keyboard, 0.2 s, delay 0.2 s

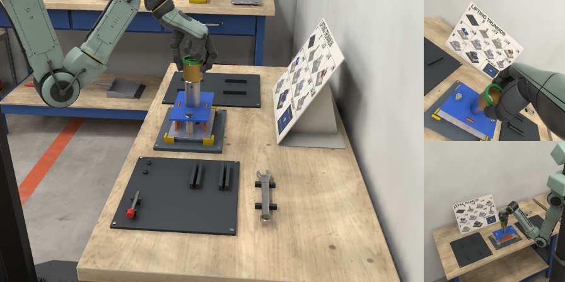R -48 456 1295, 3 100 0, 100 -3 -7, 46, tips 20 22 149, 31 88 150, 7 86 150, -13 51 68. Base. Camera 1512, 1 47 88, 100 -1 0

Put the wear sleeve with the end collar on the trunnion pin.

> f12 w1 x15
